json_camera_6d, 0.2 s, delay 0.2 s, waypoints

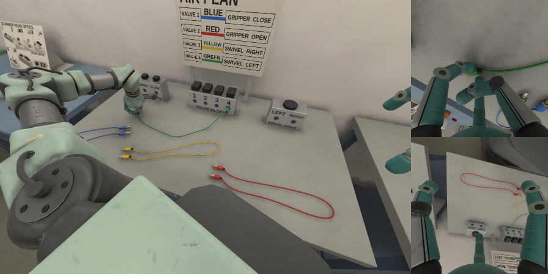R 300 6 194, 0 65 76, -80 -45 39, 142, tips 0 -82 147, 71 41 147, -71 41 147. L -357 -132 794, -24 43 87, 68 72 -16, 29, tips 0 -28 103, 17 -9 146, -17 -10 146. Base. Head 36 49. Camera 536, 0 -65 -76
{"right": {"position": [0.300, 0.006, 0.194], "rotation": [-0.597, 0.609, -0.523, -0.803, -0.454, 0.388], "gripper": 0.142, "thumb": [0.000, -0.082, 0.147], "index": [0.071, 0.041, 0.147], "middle": [-0.071, 0.041, 0.147]}, "left": {"position": [-0.357, -0.132, 0.794], "rotation": [0.694, -0.551, 0.464, 0.677, 0.718, -0.162], "gripper": 0.029, "thumb": [0.000, -0.028, 0.103], "index": [0.017, -0.009, 0.146], "middle": [-0.017, -0.010, 0.146]}, "base": [0.000, 0.000, 0.000], "head": [0.637, 0.860]}

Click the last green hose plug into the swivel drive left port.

{"right": {"position": [0.301, 0.006, 0.194], "rotation": [-0.597, 0.609, -0.522, -0.802, -0.454, 0.387], "gripper": 0.142, "thumb": [0.000, -0.082, 0.147], "index": [0.071, 0.041, 0.147], "middle": [-0.071, 0.041, 0.147]}, "left": {"position": [-0.356, -0.130, 0.796], "rotation": [0.689, -0.551, 0.471, 0.682, 0.712, -0.164], "gripper": 0.015, "thumb": [0.000, -0.028, 0.103], "index": [0.004, -0.002, 0.142], "middle": [-0.004, -0.003, 0.142]}, "base": [0.000, 0.000, 0.000], "head": [0.637, 0.860]}
